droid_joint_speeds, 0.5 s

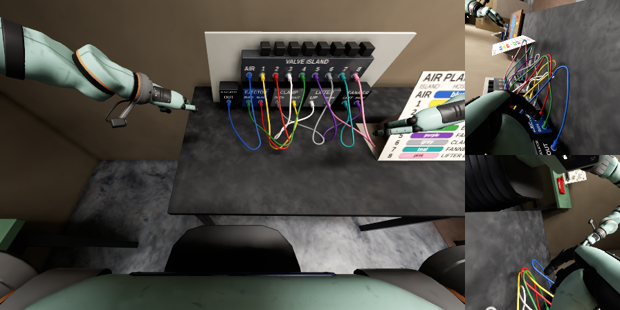R joints 126 122 -120 115 -62 78 51, 366 -374 235, 44 10 -89, -22 98 0, 41, tips 13 3 98, 13 76 98, 6 37 62. L joints 141 67 -146 123 13 5 54, 472 149 199, 50 0 -86, -1 100 0, 41, tips 13 -3 98, 13 -76 98, 6 -36 62. Torso joints 259. Base. Head 0 52. Camera 122 -1 521, 53 0 -85, 0 -100 0

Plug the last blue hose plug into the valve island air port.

done
